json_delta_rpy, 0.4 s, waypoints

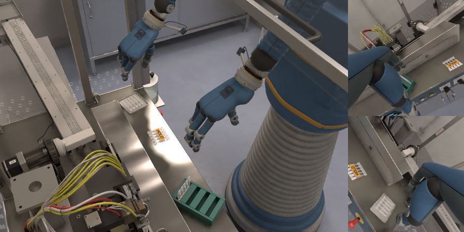R 701 -382 209, 8 -27 -96, 93 36 -2, 58, tips 26 17 198, 26 132 200, 11 70 119, -19 64 106. L 594 84 241, 0 0 -100, -100 0 0, 154, tips 26 17 196, 37 -167 198, 7 -168 200, -22 -169 194. Camera 1086 760 1155, -31 -62 -72, -89 45 0

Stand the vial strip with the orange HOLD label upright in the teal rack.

{"right": {"position": {"x": 0.1, "y": 1.7, "z": 3.9}, "rotation": {"roll": 1.4, "pitch": 0.3, "yaw": 0.0}, "thumb": {"thumb_x": 0.0, "thumb_y": -1.0, "thumb_z": 0.0}, "index": {"index_x": 0.0, "index_y": 0.5, "index_z": 0.0}, "middle": {"middle_x": 0.0, "middle_y": 0.0, "middle_z": -0.8}, "ring": {"ring_x": 0.0, "ring_y": 0.3, "ring_z": -0.2}}, "left": {"position": {"x": 0.3, "y": 1.6, "z": -0.7}, "rotation": {"roll": 0.0, "pitch": -0.1, "yaw": 0.0}}}
